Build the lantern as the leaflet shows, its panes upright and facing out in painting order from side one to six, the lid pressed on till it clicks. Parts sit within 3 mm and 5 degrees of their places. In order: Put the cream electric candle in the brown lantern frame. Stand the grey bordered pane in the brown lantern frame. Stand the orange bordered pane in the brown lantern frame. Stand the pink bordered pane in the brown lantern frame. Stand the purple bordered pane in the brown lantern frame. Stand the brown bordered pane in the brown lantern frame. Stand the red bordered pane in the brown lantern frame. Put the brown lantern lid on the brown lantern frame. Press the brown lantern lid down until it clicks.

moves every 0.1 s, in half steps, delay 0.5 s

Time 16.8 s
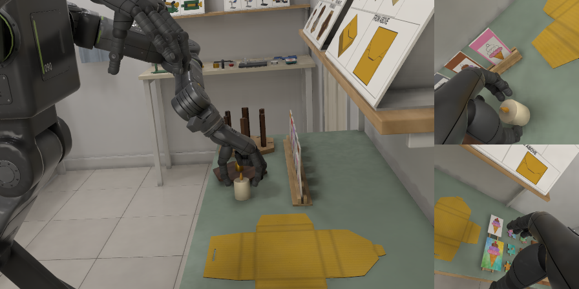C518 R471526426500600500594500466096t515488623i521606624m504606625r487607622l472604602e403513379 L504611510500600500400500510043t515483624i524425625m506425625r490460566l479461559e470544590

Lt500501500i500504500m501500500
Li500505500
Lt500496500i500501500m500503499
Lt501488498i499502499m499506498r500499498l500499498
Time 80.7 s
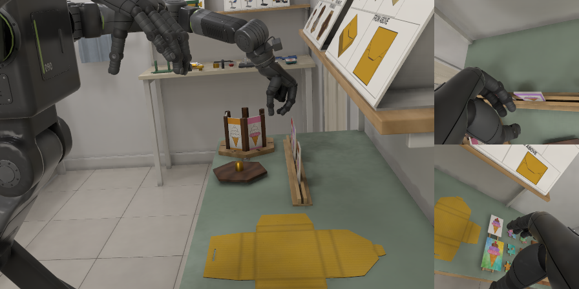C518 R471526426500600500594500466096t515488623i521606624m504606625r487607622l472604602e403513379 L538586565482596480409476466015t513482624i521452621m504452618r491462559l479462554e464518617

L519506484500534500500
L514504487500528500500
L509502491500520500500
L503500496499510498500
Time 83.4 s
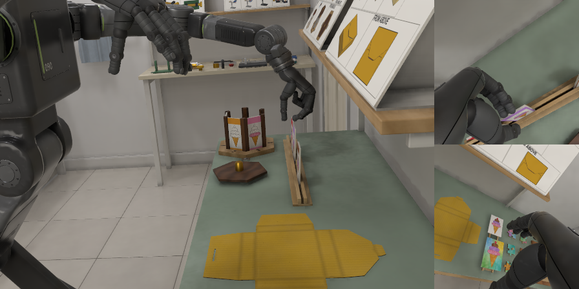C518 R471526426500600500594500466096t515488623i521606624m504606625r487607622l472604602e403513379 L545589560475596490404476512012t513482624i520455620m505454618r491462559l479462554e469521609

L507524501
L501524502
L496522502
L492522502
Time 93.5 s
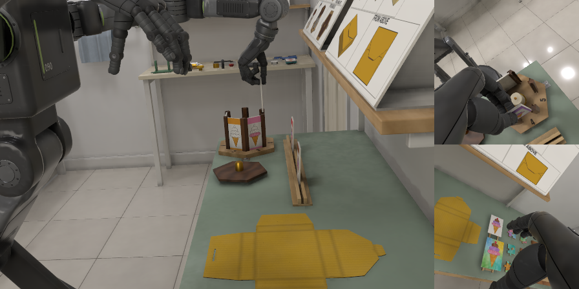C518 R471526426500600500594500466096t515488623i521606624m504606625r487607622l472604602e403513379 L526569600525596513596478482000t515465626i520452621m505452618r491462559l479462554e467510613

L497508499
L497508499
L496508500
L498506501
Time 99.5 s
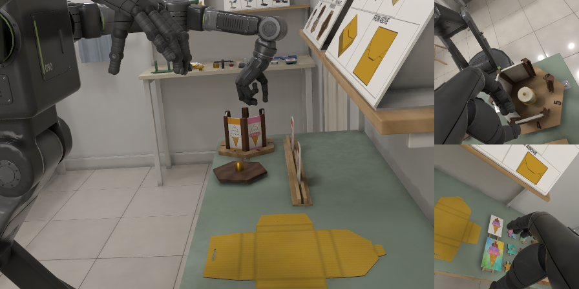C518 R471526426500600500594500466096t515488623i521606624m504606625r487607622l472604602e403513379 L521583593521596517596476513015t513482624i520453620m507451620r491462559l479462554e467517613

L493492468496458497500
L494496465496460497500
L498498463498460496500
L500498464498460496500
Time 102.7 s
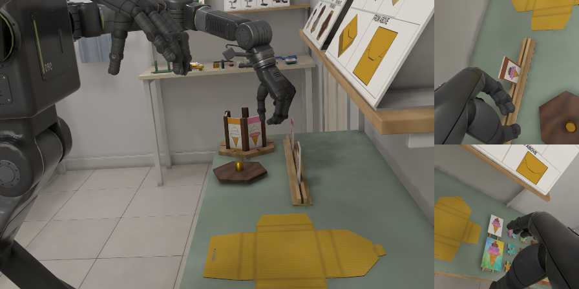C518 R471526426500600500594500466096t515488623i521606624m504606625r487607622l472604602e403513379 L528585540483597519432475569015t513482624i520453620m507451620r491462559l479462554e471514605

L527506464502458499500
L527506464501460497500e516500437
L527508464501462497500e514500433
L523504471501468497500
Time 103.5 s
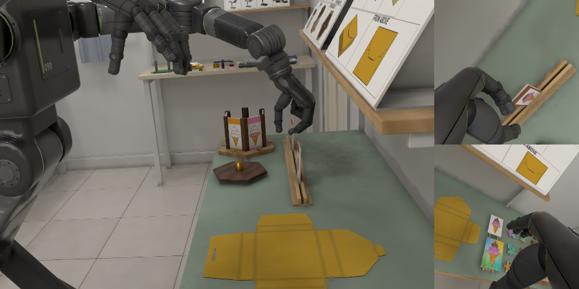C518 R471526426500600500594500466096t515488623i521606624m504606625r487607622l472604602e403513379 L539588525477597509406475524015t513482624i520453620m507451620r491462559l479462554e477515584

hold
hold
Li500502500m499503498
hold
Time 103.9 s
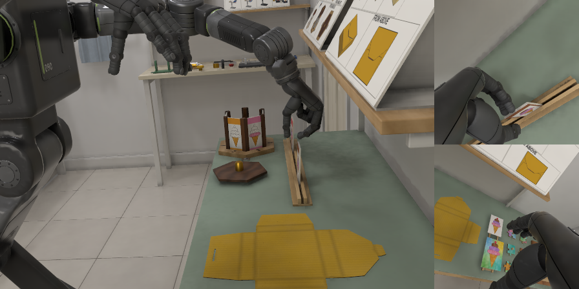C518 R471526426500600500594500466096t515488623i521606624m504606625r487607622l472604602e403513379 L542589521476597506404475509015t513482624i520453620m507451620r491462559l479462554e478516577

hold
hold
hold
hold
hold
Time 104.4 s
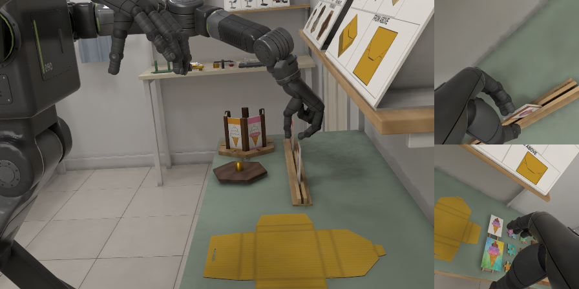C518 R471526426500600500594500466096t515488623i521606624m504606625r487607622l472604602e403513379 L542589520476597505403475508013t513482624i520455619m506453619r491462559l479462554e478516577

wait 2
L504502503
L510508502
L512516501
L509520500
L504522500
L501522502
L497522504
L493524504
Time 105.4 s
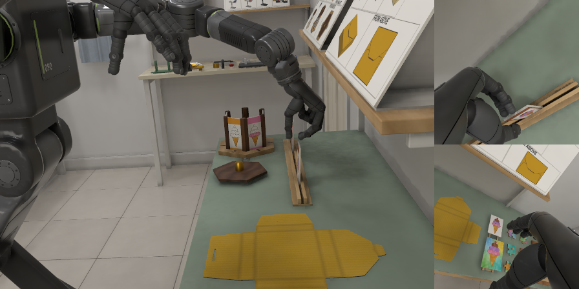C518 R471526426500600500594500466096t515488623i521606624m504606625r487607622l472604602e403513379 L543590520476597505403475508013t513482624i520455619m506453619r491462559l479462554e478518575

L488518503
L488512503
L487504504
L488502503
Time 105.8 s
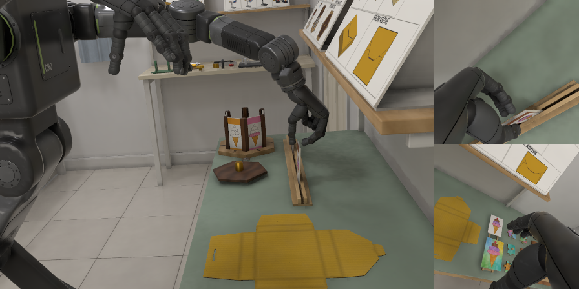C518 R471526426500600500594500466096t515488623i521606624m504606625r487607622l472604602e403513379 L545595520476597505403475508013t513482624i520455619m506453619r491462559l479462554e478521574

hold
hold
hold
Lt499497501
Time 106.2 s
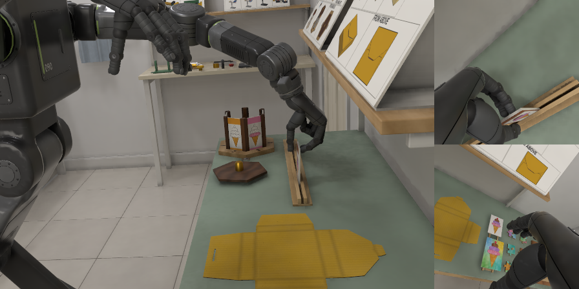C518 R471526426500600500594500466096t515488623i521606624m504606625r487607622l472604602e403513379 L543598521476597505403475508013t513482624i520455619m506453619r491462559l479462554e478522575

hold
Lt499496501
Lt501494501
Lt501493500
Lt501492500
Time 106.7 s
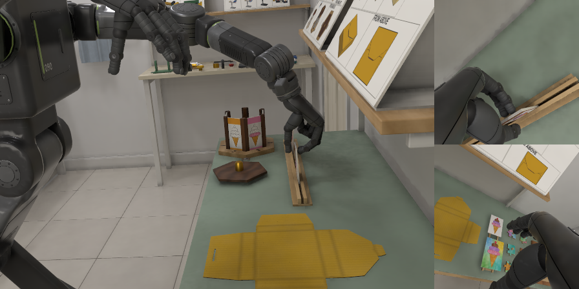C518 R471526426500600500594500466096t515488623i521606624m504606625r487607622l472604602e403513379 L542599521476597506403475508013t513482624i520455619m506453619r491462559l479462554e478522576

Lt502491499
Lt502491499
Lt501491499
hold
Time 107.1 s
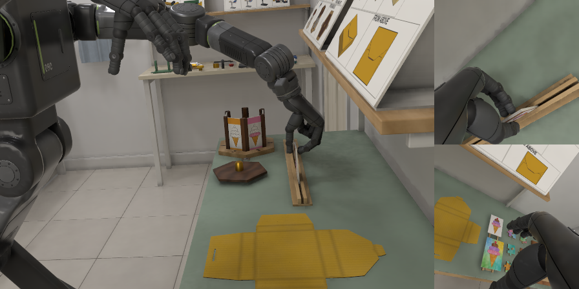C518 R471526426500600500594500466096t515488623i521606624m504606625r487607622l472604602e403513379 L542599521476597505403475508007t513476626i520455619m506453619r491462559l479462554e478522576

L496498502t501492499m499501498
Lt501491499i500503499m499502498
Lt501489498i500504498m499504497
L499490503t502486497i500506497m499505497
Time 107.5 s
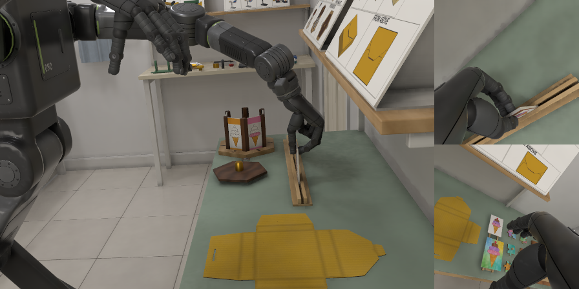C518 R471526426500600500594500466096t515488623i521606624m504606625r487607622l472604602e403513379 L542599521476597505403475508000t514469625i520454620m506453619r491462559l479462554e478522576

L499476503
L494454505499502498500
L482436513500508500500t501492498i499502499m501501500e498456537
L468430525500516500500t501489497i499504498m501502500e497450553
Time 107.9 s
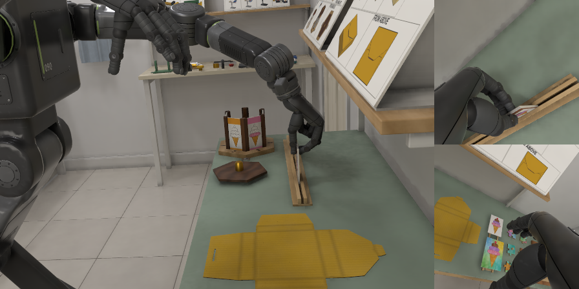C518 R471526426500600500594500466096t515488623i521606624m504606625r487607622l472604602e403513379 L542598521476597505403475508000t514467626i520453620m506453618r491462559l479462554e478522576

L454432534498524501500t500488496i499505497m501503500e489450572
L445438538498528501500t500487496i499507497m501504499
L444440541498530501500t500485495i499507496m501504497
L442442542498532501500t501482494m500504496
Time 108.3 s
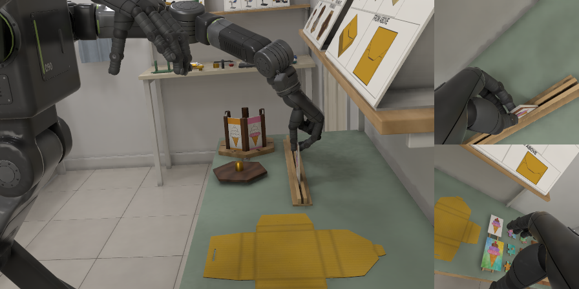C518 R472526426500600500594500466096t515488623i521606624m504606625r487607622l472604602e403513379 L541593521476597505403476509000t515467626i521453621m503453618r491462559l479462554e478518579

L441442543499532503500
L446448544499532503500
L457460548499534503500
L470476553498538501500
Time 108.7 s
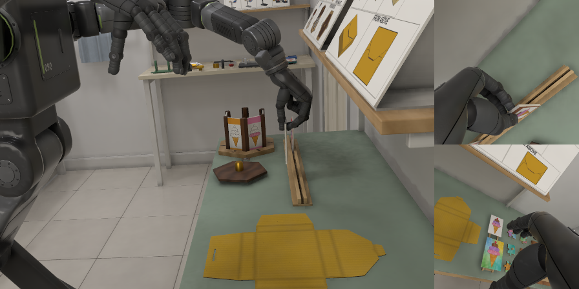C518 R471526426500600500594500466096t515488623i521606624m504606625r487607622l472604602e403513379 L533581527478597509406476524000t515467626i520453620m505453619r491462559l479462554e475509594

L481484556498540501500e471498554
L487488560498542501500
L488490562499542503500
L487490560499542503500
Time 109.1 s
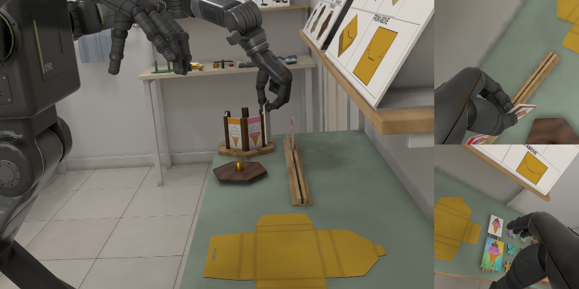C518 R471526426500600500594500466096t515488623i521606624m504606625r487607622l472604602e403513379 L523571535479597513413476543000t514466625i519453620m504453618r491462559l479462554e470505607

L486490558501542502500
L487490555500542500500
L485492556500542500500
L485492556498540501500
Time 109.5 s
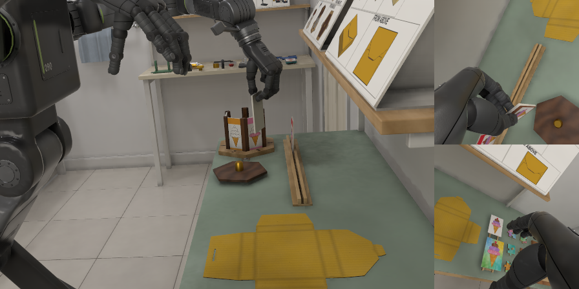C518 R471526426500600500594500466096t515488623i521606624m504606625r487607622l472604602e403513379 L520568545483597517427476564000t514466625i519452620m504453618r491462559l479462554e464505617

L486490558501540502500
L488490557501542502500e481502520
L486490558500542500500e479500521
L486490558498542501500e482498518
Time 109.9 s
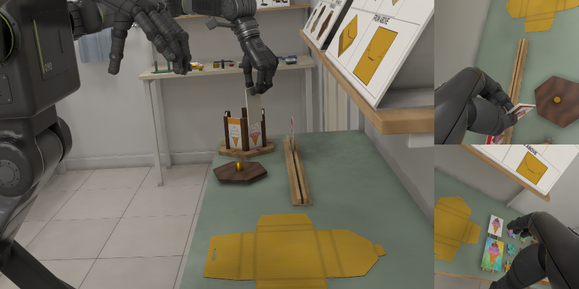C518 R471526426500600500594500466096t515488623i521606624m504606625r487607622l472604602e403513379 L518567556488597521447476582000t514466625i519452620m504453618r491462559l479462554e459508624

Re502500499 L489490559498542501500e481504516
L495494563501542502500
L500500567501542502500
L506498566500540500500
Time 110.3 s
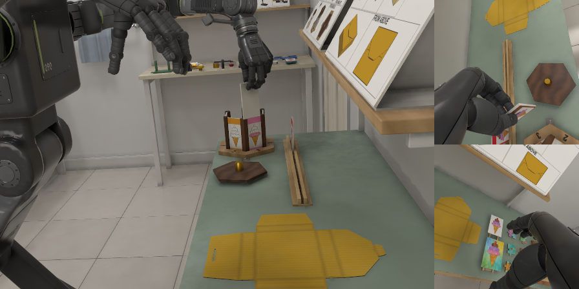C518 R471526426500600500594500466096t515488623i521606624m504606625r487607622l472604602e403513379 L516566567493597523471475593000t514466625i519452620m504453618r491462559l479462554e455509628

L508502567500540500500
L511502568500542500500
L510502571500542500500
L509502569500542500500e507496492
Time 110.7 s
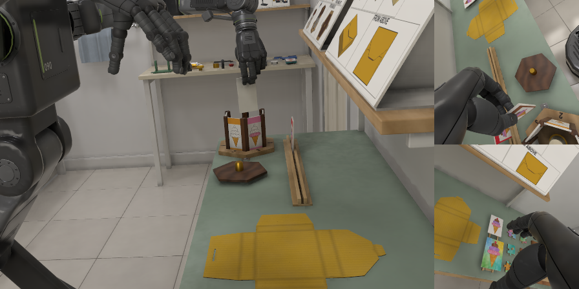C518 R471526426500600500594500466096t515488623i521606624m504606625r487607622l472604602e403513379 L515564579499597524497476597000t514466625i519452620m504453618r491462559l479462554e453510631

L509502569500542500500
L508500567500540500500
L508502565500540500500
L505500555500534500500
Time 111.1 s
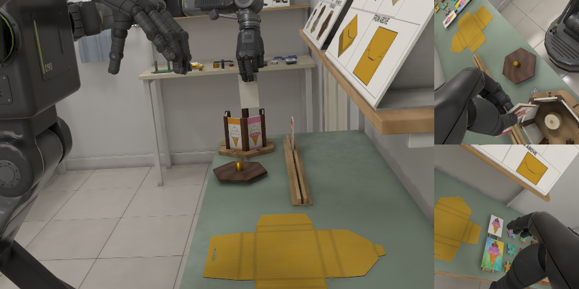C518 R471526426500600500594500466096t515488623i521606624m504606625r487607622l472604602e403513379 L517565591505597523523477594000t514466625i519452620m504453618r491462559l479462554e453511631

L505500542500526500500
L502500526502516499500
L499500512502508499500
hold
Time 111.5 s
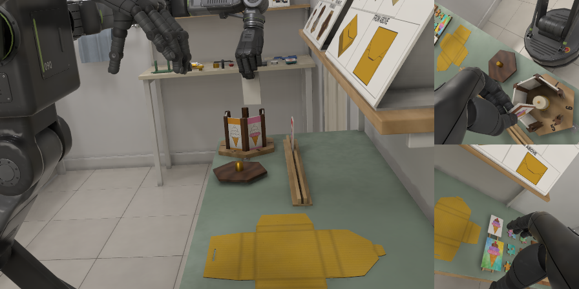C518 R471526426500600500594500466096t515488623i521606624m504606625r487607622l472604602e402513379 L519566604511597520547477585000t514466625i519452620m504453618r491462559l479462554e455511629

L498498501
hold
hold
hold
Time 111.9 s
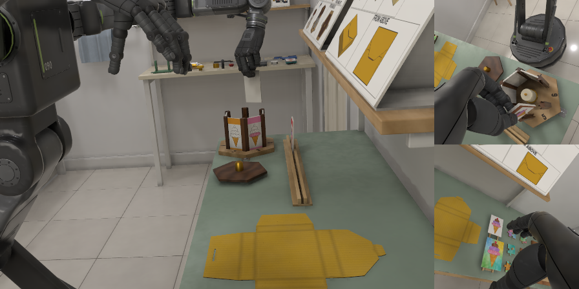C518 R471526426500600500594500466096t515488623i521606624m504606625r487607622l472604602e402513379 L520566611514597518560477577000t514466625i519452620m504453618r491462559l479462554e456511627

hold
L499498498
hold
hold
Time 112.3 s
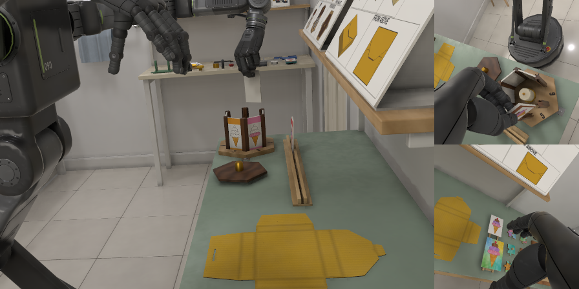C518 R471526426500600500594500466096t515488623i521606624m504606625r487607622l472604602e402513379 L520566612514597518560477576000t514466625i519452620m504453618r491462559l479462554e456511627

hold
L499500498501502502500
L499504498
L497508499501504502500
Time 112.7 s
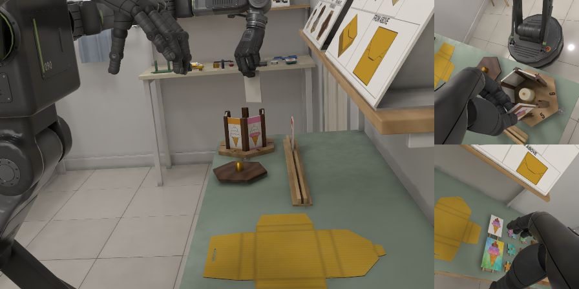C518 R471526426500600500594500466096t515488623i521606624m504606625r487607622l472604602e402513379 L520566612514597518560477576000t514466625i519452620m504453618r491462559l479462554e456511627

L497510499503506501500
L496512497503508501500
L496512497503508501500
L496510497
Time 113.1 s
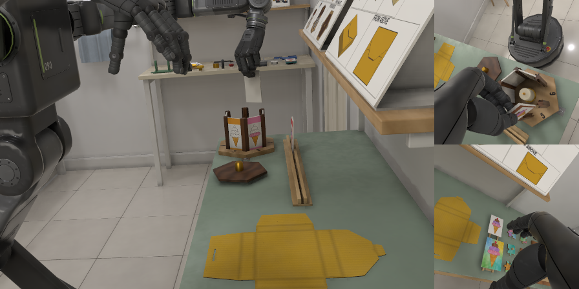C518 R471526426500600500594500466096t515488623i521606624m504606625r487607622l472604602e402513379 L520566611514597518561477576000t514466625i519452620m504453618r491462559l479462554e457511627

L497504499501504502500
hold
hold
hold
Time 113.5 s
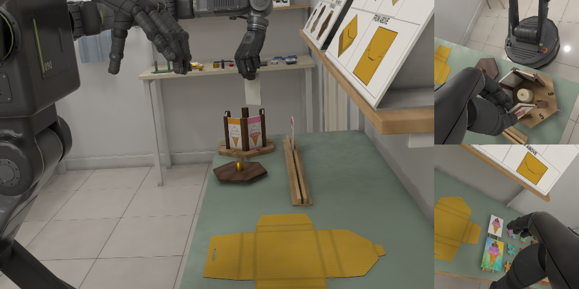C518 R471526426500600500594500466096t515488623i521606624m504606625r487607622l472604602e402513379 L520569611514597519564477573000t514466625i519452620m504453618r491462559l479462554e457512626

L498500501
L499502503
hold
L499502503
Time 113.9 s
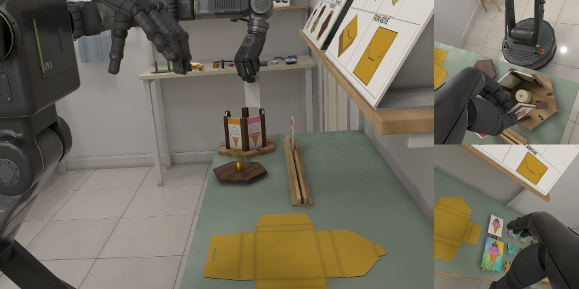C518 R471526426500600500594500466096t515488623i521606624m504606625r487607622l472604602e402513379 L520570611513597519566477571000t514466625i519452620m504453618r491462559l479462554e458513626

L498504501
L497506499
L497506499
L498506501
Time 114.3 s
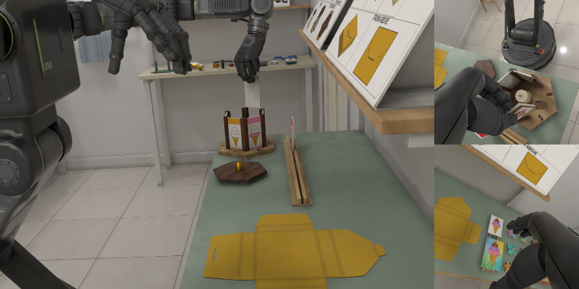C518 R471526426500600500594500466096t515488623i521606624m504606625r487607622l472604602e402513379 L520570611513597519566477571000t514466625i519452620m504453618r491462559l479462554e458513626

L498506501
L500506500
hold
hold
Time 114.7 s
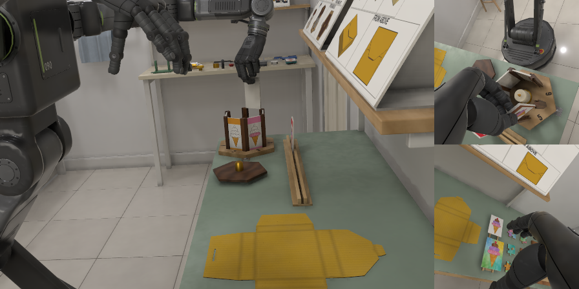C518 R471526426500600500594500466096t515488623i521606624m504606625r487607622l472604602e402513379 L520571611513597519566477571000t514466625i519452620m504453618r491462559l479462554e458513626

hold
L497504499499500498500
L496510500
L496518500
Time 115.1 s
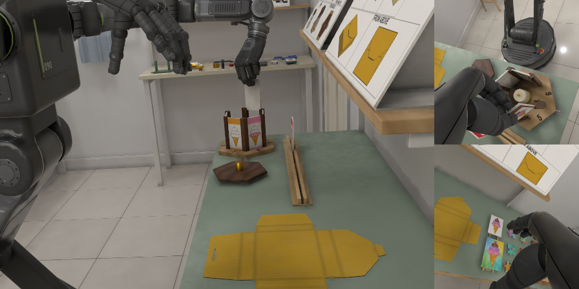C518 R471526426500600500594500466096t515488623i521606624m504606625r487607622l472604602e402513379 L520573611513597519566477572000t514466625i519452620m504453618r491462559l479462554e458514625

L498522501
L499530498
L500534500
L499536498e503508496
L498534501
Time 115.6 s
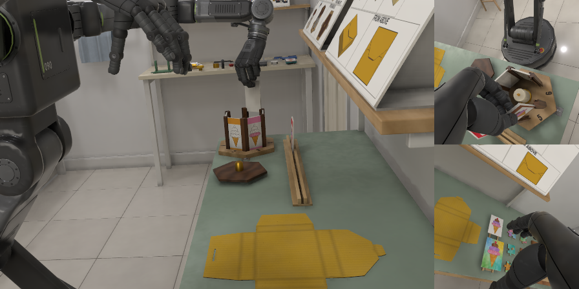C518 R471526426500600500594500466096t515488623i521606624m504606625r487607622l472604602e402513379 L520574611514597519566477572000t514466625i519452620m504453618r491462559l479462554e457515626

L497534499
L498534501
L500536500
L501532502
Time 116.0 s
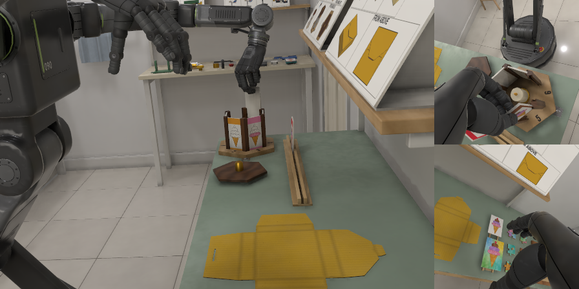C518 R471526426500600500594500466096t515488623i521606624m504606625r487607622l472604602e403513379 L520580611514597519566477572000t514466625i519452620m504453618r491462559l479462554e458517625

L500530500
L498526501
L498524501
L497520499
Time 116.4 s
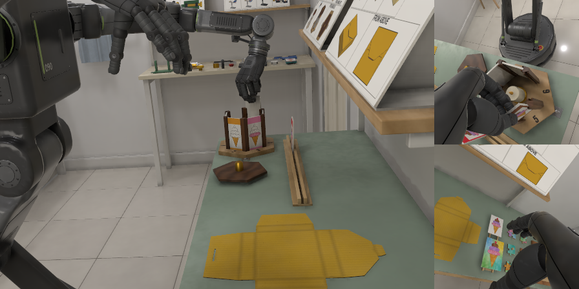C518 R471526426500600500594500466096t515488623i521606624m504606625r487607622l472604602e403513379 L520587611514597519566477572000t514466625i519452620m504453618r491462559l479462554e459520624

L499514498
L497508499
L498504501
L498504501
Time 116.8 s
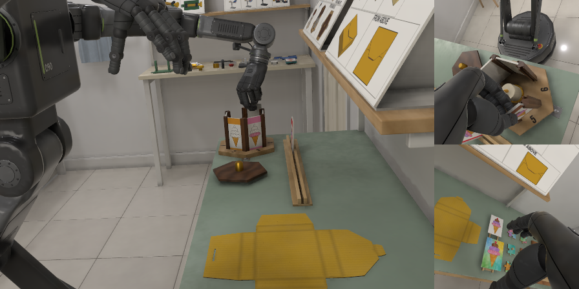C518 R471526426500600500594500466096t515488623i521606624m504606625r487607622l472604602e403513379 L520593611514597519566477572000t514466625i519452620m504453618r491462559l479462554e459523623

hold
hold
hold
Lt500506500i500501500m500501501
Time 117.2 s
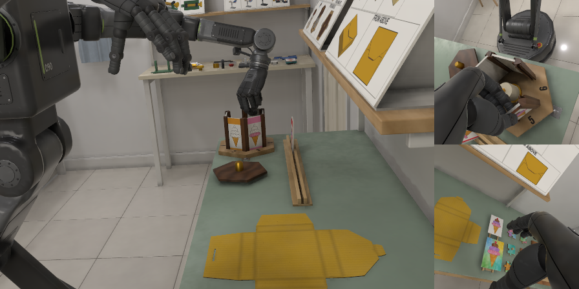C518 R471526426500600500594500466096t515488623i521606624m504606625r487607622l472604602e403513379 L520596611514597519566477572000t514466625i519452620m504453618r491462559l479462554e459524623

Lt501506500i500501500
Lt502505499i500499500
Lt501507500i500500499
Lt499509500i500500499
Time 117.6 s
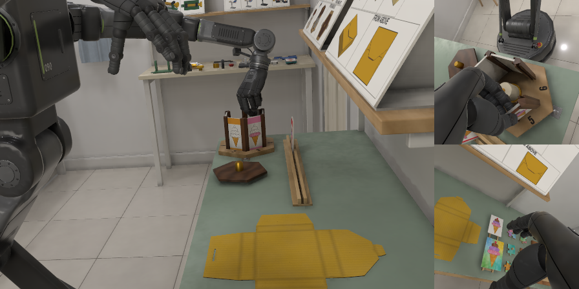C518 R471526426500600500594500466096t515488623i521606624m504606625r487607622l472604602e403513379 L520596611514597519566477572000t514466625i519452620m504453618r491462559l479462554e459524623

Lt497511500i500501500m501500499
Lt497511499
Lt498509499m500499499
Lt499505500m500500499
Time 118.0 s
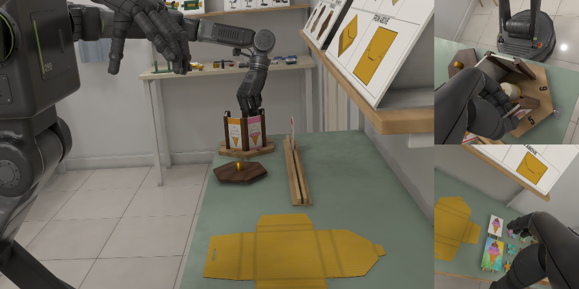C518 R471526426500600500594500466096t515488623i521606624m504606625r487607622l472604602e403513379 L520597611514597519566477572004t516472625i519452620m504454619r491462559l479462554e459524623

Li500500499
Li500500499
Li500501500m500500501
Li500500501m500501501
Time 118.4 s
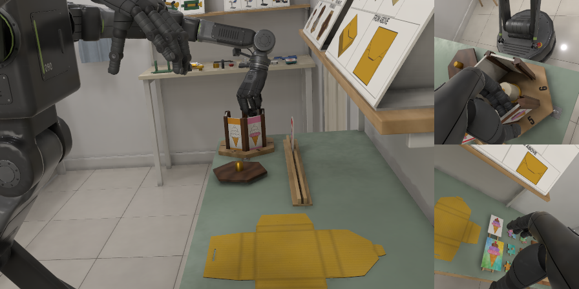C518 R471526426500600500594500466096t515488623i521606624m504606625r487607622l472604602e403513379 L520597611514597519566477572018t513485624i519452621m504453618r491462559l479462554e459524623

L496498497
L494496492
L493486490m500501500
L494470492t500498500
